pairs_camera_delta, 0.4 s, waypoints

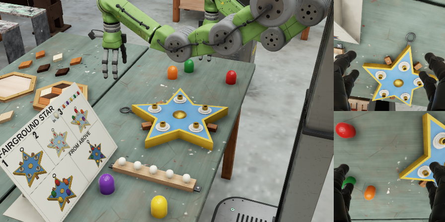R 186 -264 1637, 0 82 57, -34 53 -78, 126, tips 18 -74 147, 18 74 147, -18 74 147, -18 -74 147. L -195 -168 1417, 0 82 57, 17 -56 81, 113, tips 18 66 148, 18 -63 149, -18 -63 149, -18 63 149. Base. Camera 941, 0 -82 -57

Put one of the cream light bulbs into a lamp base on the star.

R: position x=+0 y=+0 z=+0 rotation rx=+0.1 ry=+0.0 rz=+0.0 | L: position x=+17 y=+19 z=-18 rotation rx=+0.1 ry=-13.0 rz=-9.2 grip=+1 thumb thumb_x=+0 thumb_y=-2 thumb_z=-1 index index_x=+0 index_y=-2 index_z=-2 middle middle_x=+0 middle_y=-2 middle_z=-2 ring ring_x=+0 ring_y=+2 ring_z=-2 | base forward=+0 left=+0 turn_left=+0.0
